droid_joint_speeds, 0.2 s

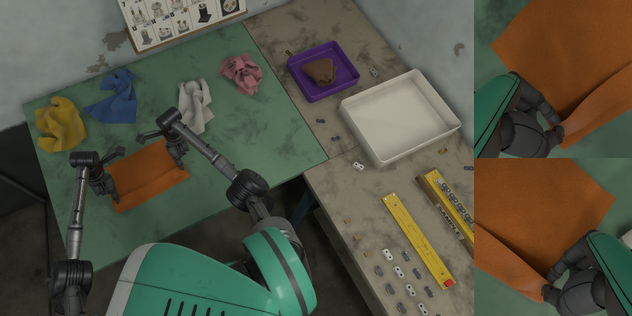R joints 54 11 -38 53 41 -100 20, 510 -126 847, -72 0 -70, 70 7 -71, 0, tips 15 40 123, 17 53 124, 7 44 63, -10 43 56, -22 42 51. L joints 52 10 -40 59 36 -104 30, 495 113 849, -72 0 -70, -69 -7 72, 0, tips 15 -41 122, 16 -55 124, 7 -45 62, -10 -43 56, -22 -42 51. Torso joints 311. Base. Camera -5 -93 2042, 35 -17 -92, -45 -89 0

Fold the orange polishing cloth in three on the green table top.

[-0.01, 0.03, -0.03, 0.04, 0.04, -0.01, 0.03, 1.00, 0.000, 0.000, 0.000, 0.000, 0.000, 0.000, 0.000, 0.000, 0.000, 0.000, 0.000, 0.000, 0.000, 0.000, 0.000, -0.02, 0.01, 0.00, 0.04, 0.00, -0.02, 0.01, 1.00, 0.000, 0.000, 0.000, 0.000, 0.000, 0.000, 0.000, 0.000, 0.000, 0.000, 0.000, 0.000, 0.000, 0.000, 0.000, 0.002, 0.000, 0.000, 0.00]
